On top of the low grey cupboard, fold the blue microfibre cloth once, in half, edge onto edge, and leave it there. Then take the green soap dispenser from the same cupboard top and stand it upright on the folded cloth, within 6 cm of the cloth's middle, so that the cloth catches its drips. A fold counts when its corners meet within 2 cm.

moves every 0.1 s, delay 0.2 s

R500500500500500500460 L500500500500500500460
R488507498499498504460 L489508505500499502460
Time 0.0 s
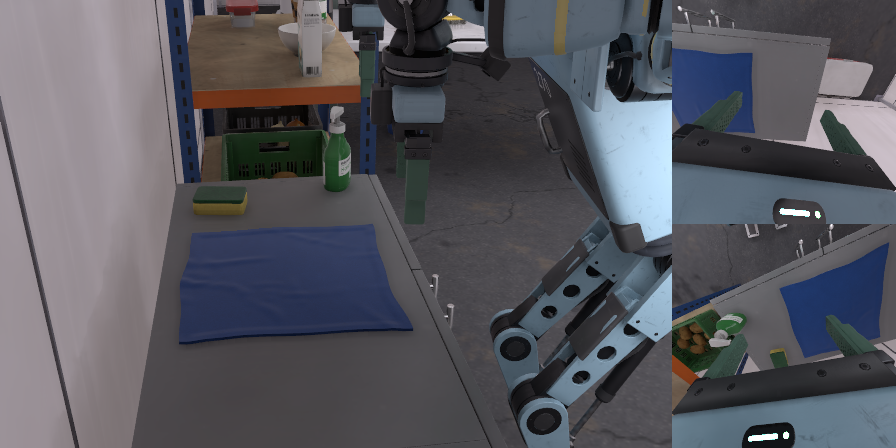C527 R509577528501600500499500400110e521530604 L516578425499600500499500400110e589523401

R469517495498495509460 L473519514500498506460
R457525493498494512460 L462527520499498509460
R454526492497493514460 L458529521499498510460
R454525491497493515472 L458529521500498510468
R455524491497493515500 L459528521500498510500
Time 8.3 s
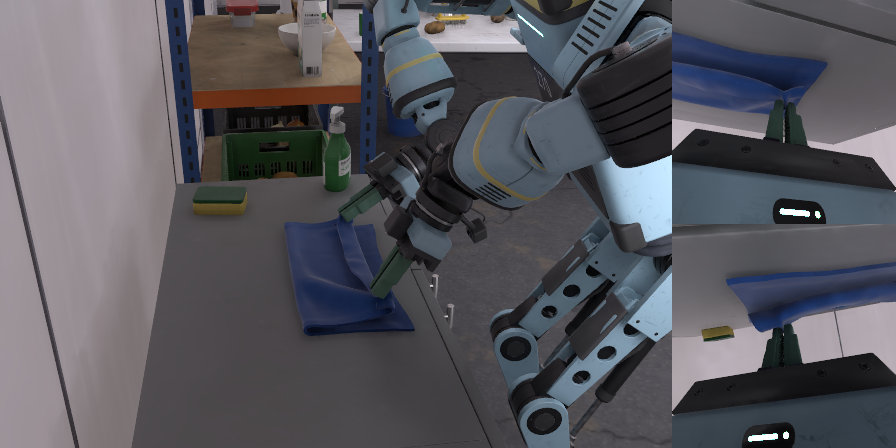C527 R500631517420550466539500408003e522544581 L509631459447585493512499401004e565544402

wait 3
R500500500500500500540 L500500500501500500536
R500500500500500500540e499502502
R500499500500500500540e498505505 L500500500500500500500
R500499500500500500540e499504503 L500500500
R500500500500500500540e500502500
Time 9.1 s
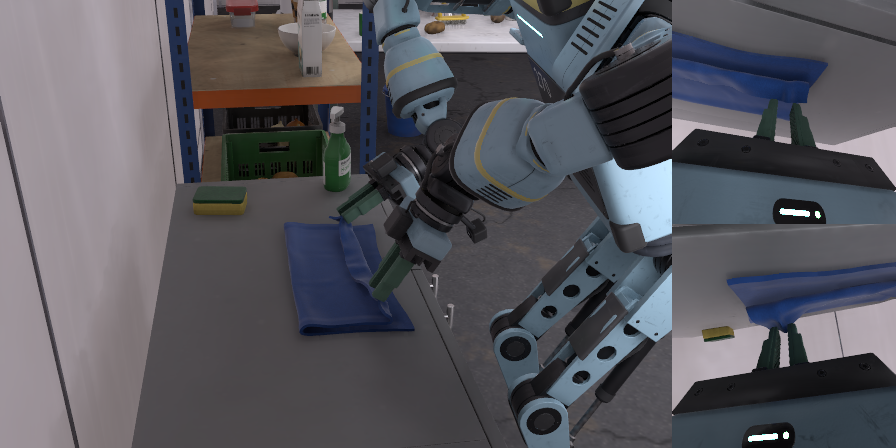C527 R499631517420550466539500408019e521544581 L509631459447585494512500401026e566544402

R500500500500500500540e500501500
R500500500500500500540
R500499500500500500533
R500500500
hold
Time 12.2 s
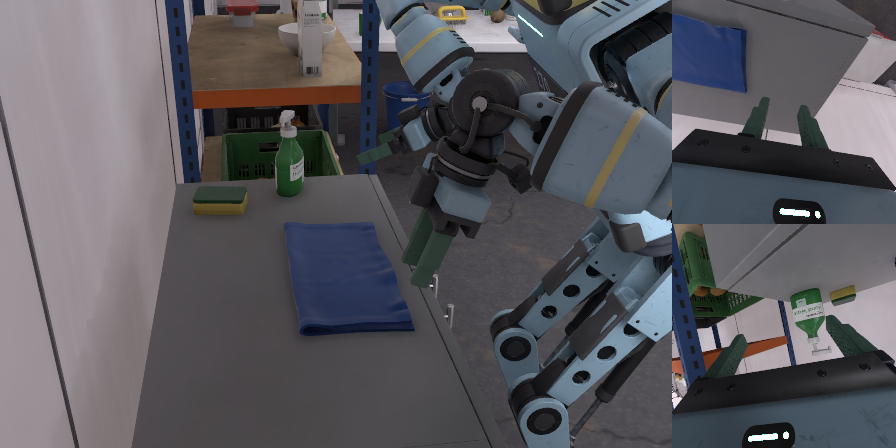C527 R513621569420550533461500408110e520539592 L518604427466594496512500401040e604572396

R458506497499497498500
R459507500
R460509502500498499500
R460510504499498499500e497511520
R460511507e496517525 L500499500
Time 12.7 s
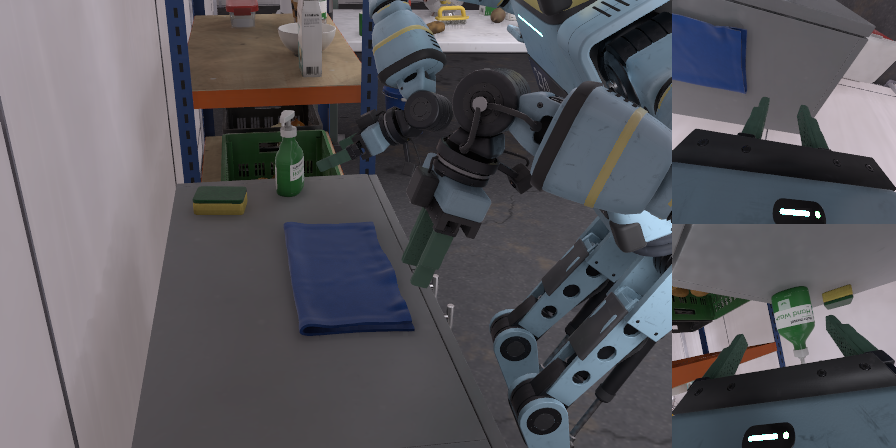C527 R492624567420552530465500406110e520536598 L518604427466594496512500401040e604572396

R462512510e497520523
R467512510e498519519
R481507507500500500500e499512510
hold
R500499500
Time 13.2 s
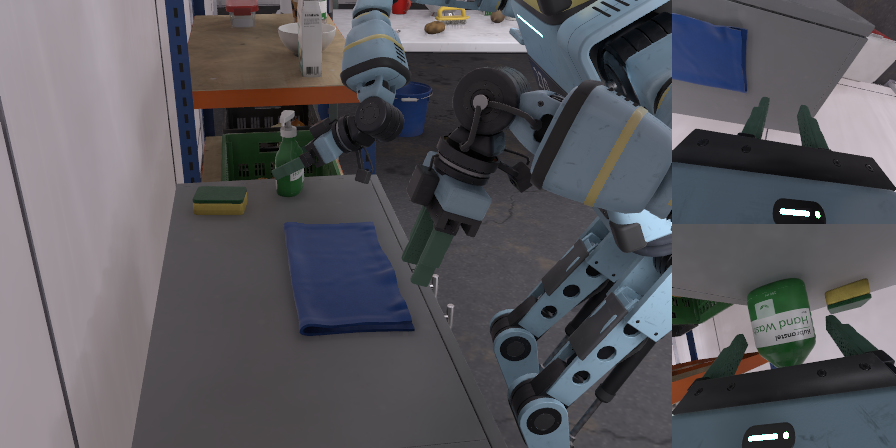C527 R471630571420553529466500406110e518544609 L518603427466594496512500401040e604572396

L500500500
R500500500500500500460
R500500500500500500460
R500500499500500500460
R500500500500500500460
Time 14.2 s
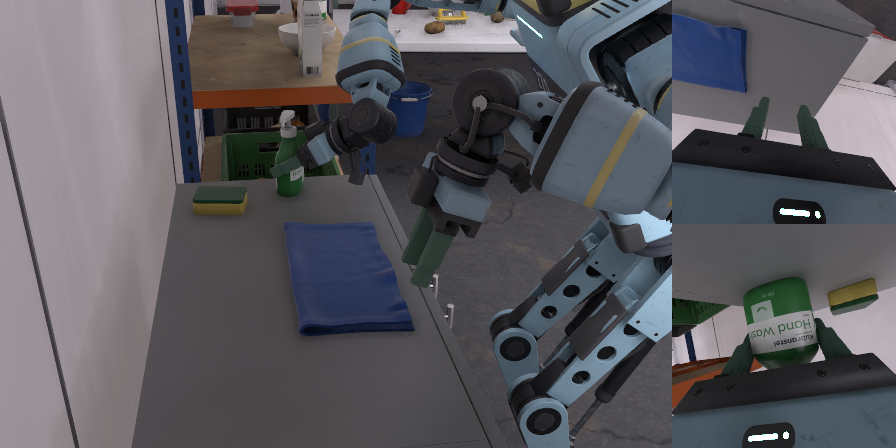C527 R469631572420553529466500406076e518545610 L518604427466594496512500401040e604572396

R511473464500498500500
R513484456500495500500
R513494453500490500500
R512498452500485500500
R513499451500483500500
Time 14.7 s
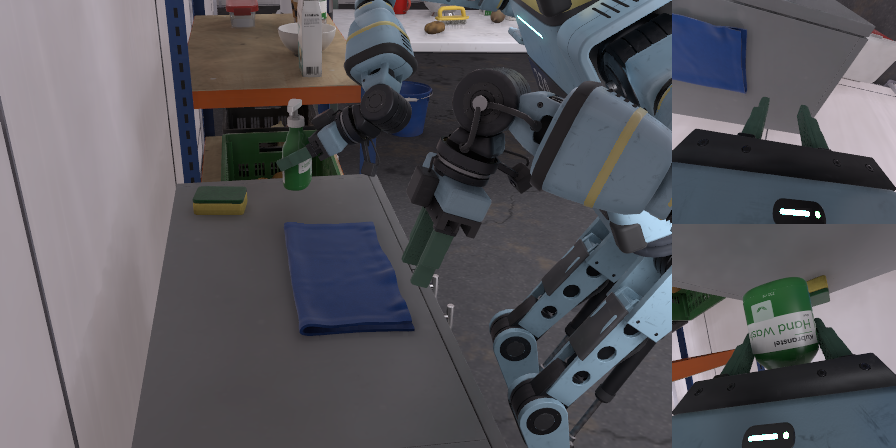C527 R475620555419553524471500404076e519540602 L518604427466594496512500401040e604572396

R514499452500482500500
R514500452500482501500
R514500452500483500500
R514500451500483500500
R514499452500483500500
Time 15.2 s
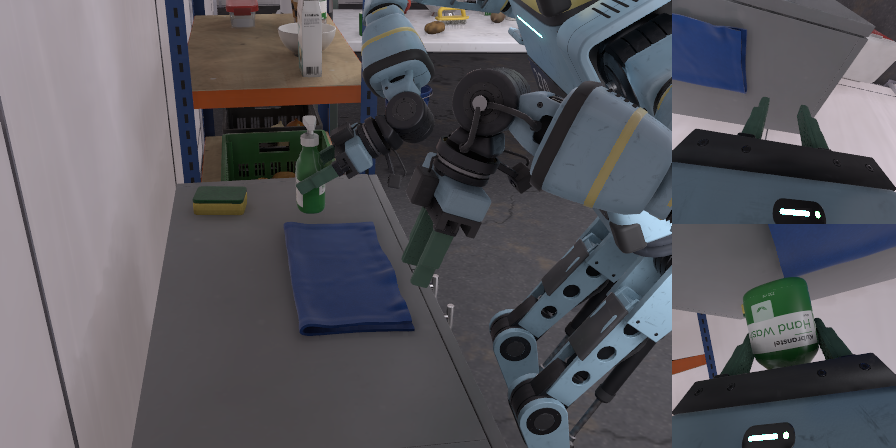C527 R482620528415553497504500400076e520540589 L518604427466594496512500401040e604572396

R515500452500482500500e502510487
R516500452500482500500e502511488
R515502453500483500500e502515488
R515505454500485500500e501524490
R511518465500491500500e501538491
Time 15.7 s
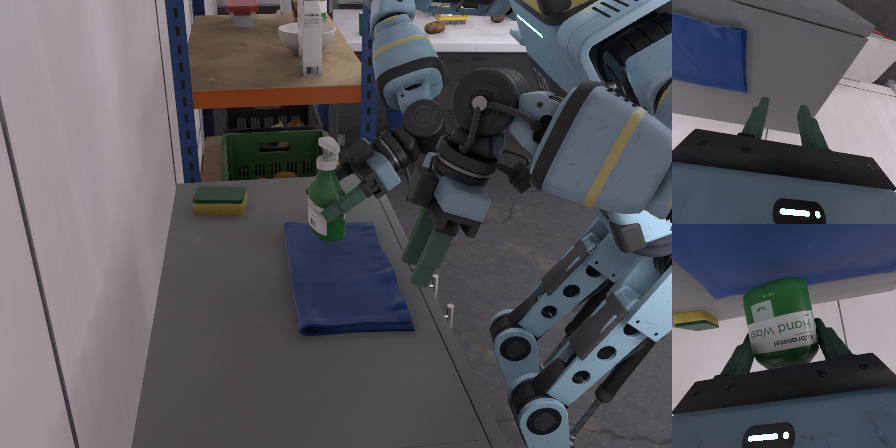C527 R490620501421553470536500407076e522544580 L518604427466594496512500401040e604572396

R507529476e503545492
R503520489e503530495
R502507498
hold
hold
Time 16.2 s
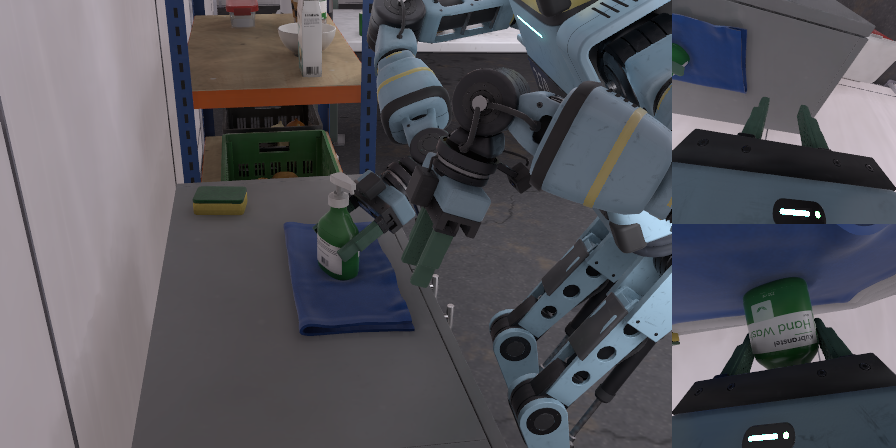C527 R494629487424552461546501411076e523560575 L518604427466594496512500401040e604572396

R500504501500500499534
hold
hold
R500500501
hold
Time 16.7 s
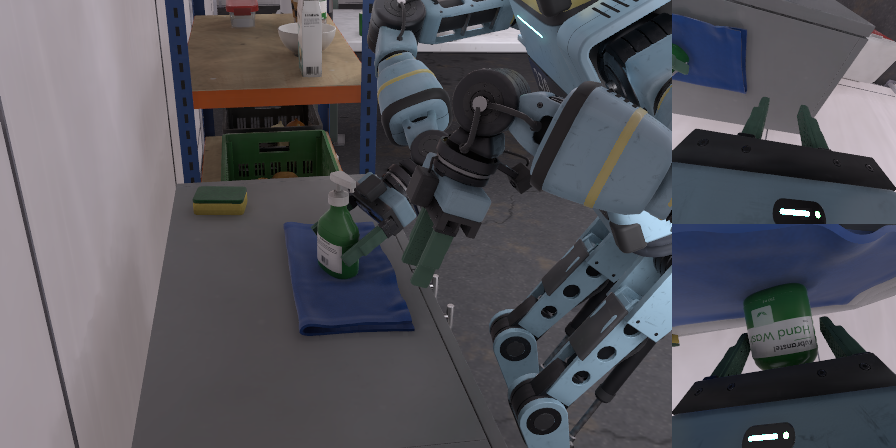C527 R494629487424553461546500411102e523561575 L518604427466594496512500401040e604572396

hold
R502498502
R516488508
R530477515500500499500
R537471519502500496500
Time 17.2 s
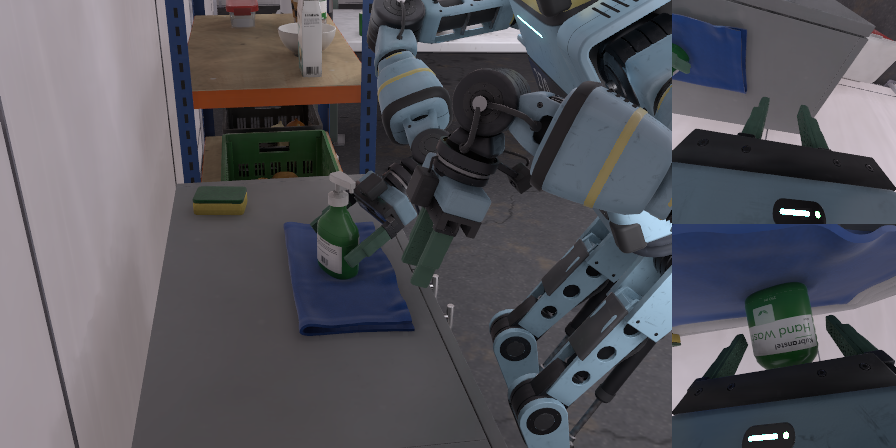C527 R495628488424553461546500411110e523561575 L518604427466594496512500401040e604572396

R537470519504501494500
R535469518504501492500
R532470517504500492500
R520481511
hold
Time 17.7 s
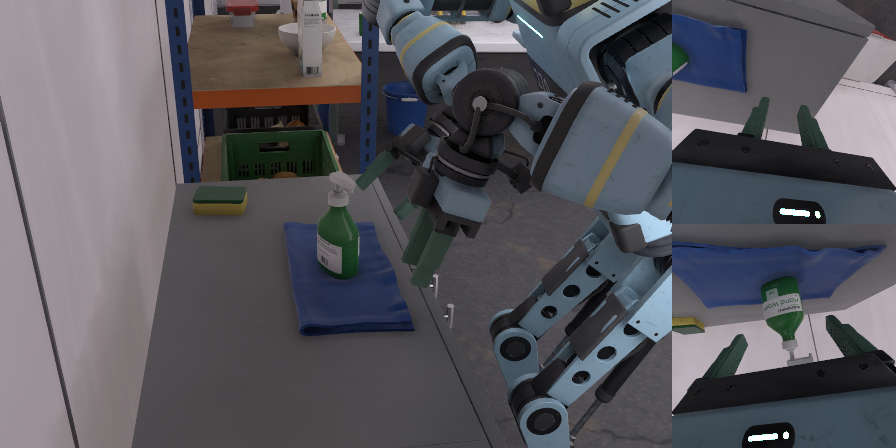C527 R515612498430562464546500411110e521549581 L518604427466594496512500401040e604572396

hold
hold
hold
hold
hold
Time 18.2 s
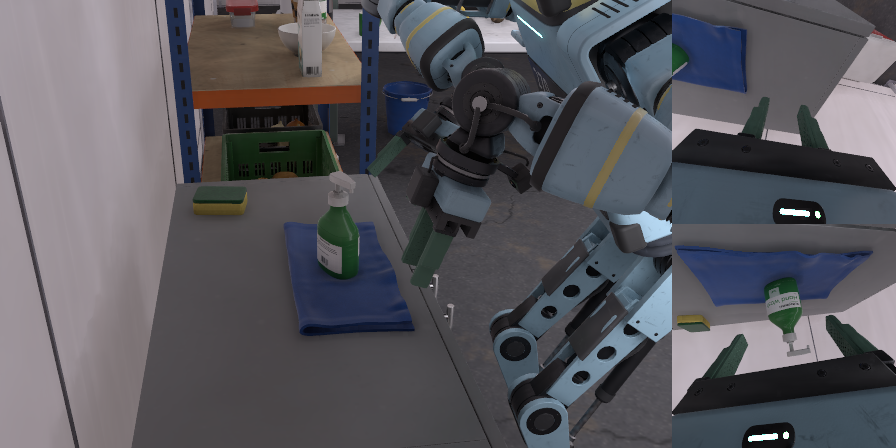C527 R518609500432564465546500411110e521545582 L518604427466594496512500401040e604572396

hold
hold
hold
hold
hold
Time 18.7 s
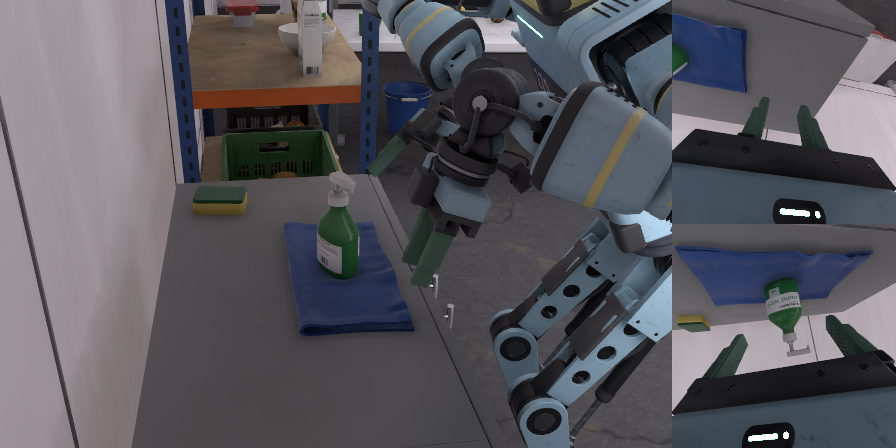C527 R518609500432564465546500411110e521545582 L518604427466594496512500401040e604572396

done
